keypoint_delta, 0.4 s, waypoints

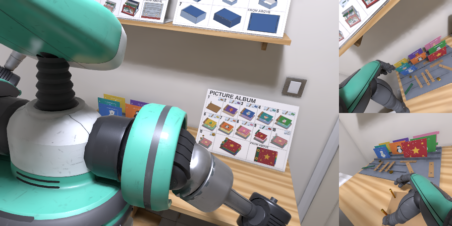R -80 613 771, -81 58 9, 12 1 99, 86, tips 15 -4 124, 24 97 126, 6 97 125, -10 41 66, -21 39 60. L -304 240 918, 0 100 0, -22 0 -98, 96, tips 15 12 123, 21 -106 124, 4 -106 125, -13 -107 122, -28 -104 102. Base. Camera 679, 3 45 89, 100 -8 0

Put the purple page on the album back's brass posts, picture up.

R512442499501500504499500495t500500500i500500500m500500500r500500500l501500500 L500500500
